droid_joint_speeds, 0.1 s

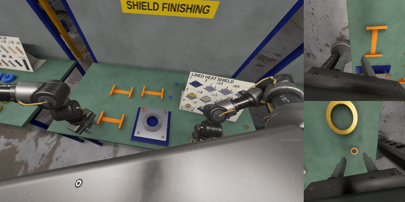R joints 61 50 -122 132 -55 -49 81, 224 -310 67, 0 0 -100, -98 17 0, 51. L joints 90 42 -118 132 -69 -18 51, 362 280 192, 0 0 -100, 82 -57 0, 42. Torso joints 942. Base. Head -10 58. Camera 118 -11 773, 52 -9 -85, -17 -98 0

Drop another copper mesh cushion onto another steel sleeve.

[-0.33, -0.01, 0.10, -0.39, 0.43, -0.01, -0.54, 0.54, 0.00, 0.01, 0.00, 0.00, 0.00, 0.00, -0.02, 0.62, 0.000, 0.000, 0.000, 0.00, 0.00, 0.00]
